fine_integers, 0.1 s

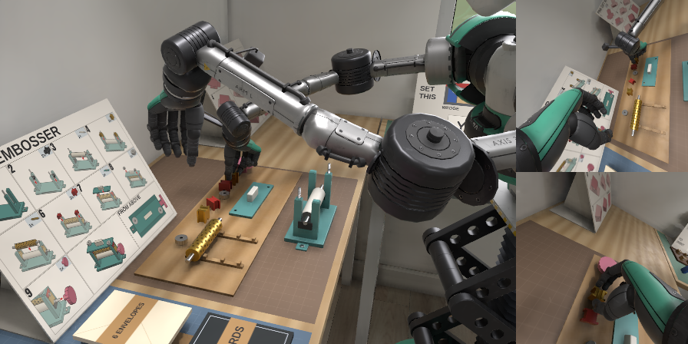R 632 -242 775, 20 -6 -98, -29 -96 0, 23, tips 15 28 124, 23 66 125, 6 67 125, -10 40 65, -21 39 59. L 651 128 984, 0 0 -100, -50 86 0, 30, tips 15 -24 124, 21 -69 125, 4 -69 125, -13 -70 121, -28 -72 110. Base. Camera 459 859 1295, 9 -90 -42, -99 -10 1
63237,-24230,77521,30595,-4534,3220,2342,1547,2825,12359,2321,6589,12533,614,6745,12469,-973,4041,6532,-2108,3917,5881,65144,12822,98364,-8209,30324,13,3010,1501,-2412,12435,2149,-6942,12544,423,-6901,12500,-1293,-7027,12115,-2798,-7225,10961,0,0,0

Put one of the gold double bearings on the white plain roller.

63205,-24245,77479,30599,-4526,3214,2620,1547,2625,12459,2321,6789,12533,614,6745,12569,-973,4041,6632,-2065,3917,5927,65134,12816,98363,-8209,30324,17,3016,1510,-2335,12375,2148,-6891,12474,425,-6908,12497,-1297,-7100,12112,-2791,-7209,10961,1,-1,0
